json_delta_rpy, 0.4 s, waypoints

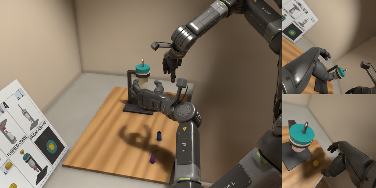R 492 -261 152, 0 -1 -100, 57 -82 1, 69, tips 15 5 124, 24 88 125, 6 89 126, -10 40 66, -21 39 60. L 506 -43 215, 47 -88 0, -88 -47 0, 54, tips 15 -12 124, 24 -81 126, 6 -82 125, -10 -40 66, -21 -40 59. Base. Camera 154 815 700, 35 -80 -49, -92 -40 -1

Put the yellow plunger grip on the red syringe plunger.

{"right": {"position": {"x": 0.3, "y": 0.1, "z": -75.7}, "rotation": {"roll": 0.1, "pitch": -0.1, "yaw": 0.0}, "thumb": {"thumb_x": 0.1, "thumb_y": 0.1, "thumb_z": 0.0}, "index": {"index_x": 0.0, "index_y": 0.1, "index_z": 0.0}, "middle": {"middle_x": 0.0, "middle_y": -0.4, "middle_z": 0.0}, "ring": {"ring_x": 0.0, "ring_y": 0.1, "ring_z": 0.1}, "little": {"little_x": 0.2, "little_y": -0.1, "little_z": 0.0}}, "left": {"position": {"x": 0.1, "y": -0.3, "z": 0.0}, "grip": 0.57, "thumb": {"thumb_x": 0.0, "thumb_y": -0.2, "thumb_z": 0.0}, "index": {"index_x": 0.0, "index_y": -0.1, "index_z": 0.0}, "middle": {"middle_x": 0.0, "middle_y": -0.1, "middle_z": 0.0}, "ring": {"ring_x": -0.1, "ring_y": 0.1, "ring_z": -0.1}, "little": {"little_x": 0.3, "little_y": 0.0, "little_z": 0.1}}, "base": {"forward": -0.1, "left": -0.2, "turn_left": 0.0}}
